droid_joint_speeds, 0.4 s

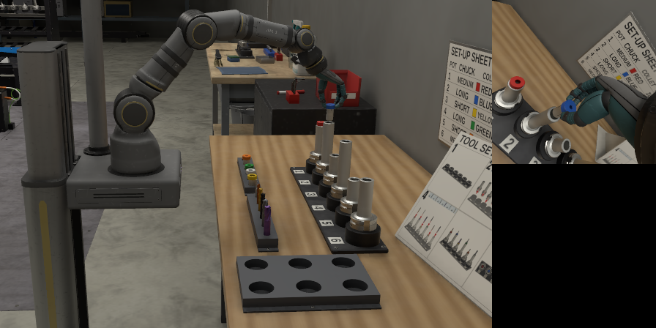R joints -6 32 16 72 -23 42 24, 617 166 254, 0 0 -100, 99 10 0, 21, tips 13 22 105, 21 54 105, 5 55 105. Torso joints 573. Base. Camera 211 -1543 616, 9 95 -30, 100 -9 2

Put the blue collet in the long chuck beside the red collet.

[0.00, 0.00, -0.01, 0.06, -0.01, -0.06, 0.02, 0.93, 0.000, 0.000, 0.000, 0.000, 0.000, 0.000, 0.000, 0.000, 0.000, 0.000, 0.000, 0.000, 0.000]
